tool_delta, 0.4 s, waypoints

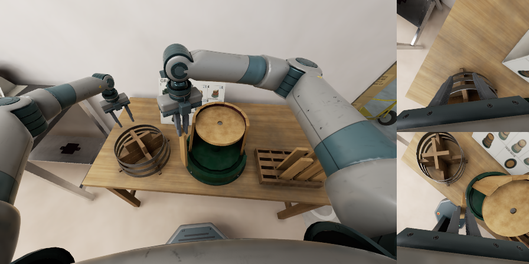R -60 442 349, -4 100 -4, 88 5 47, 14. L -417 645 578, 3 100 -4, 79 0 61, 60. Base. Head -5 52. Camera 788, 0 79 62, 100 0 0

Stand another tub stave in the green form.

R535538507500503520486 L499500499500500500500 B500500500
